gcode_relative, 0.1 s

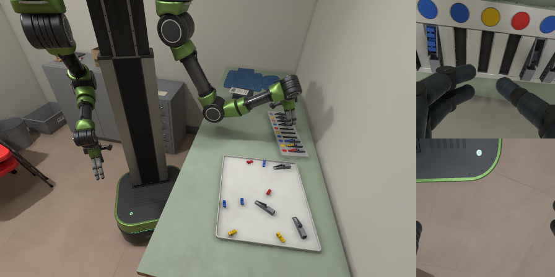R 116 -214 652, 15 3 -99, 98 9 15, 126, tips 0 -75 146, 12 74 147, -12 74 147. L 253 735 911, 7 32 -95, -97 26 2, 20, tips 0 19 145, 12 -18 146, -12 -18 146. Base. Camera 1002 104 1476, -76 22 -62, 25 97 3

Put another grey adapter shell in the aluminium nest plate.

T2 G91 G1 X18.3 Y-14.5 Z3.6 A2.9 B-5.9 C2.4 S20.1
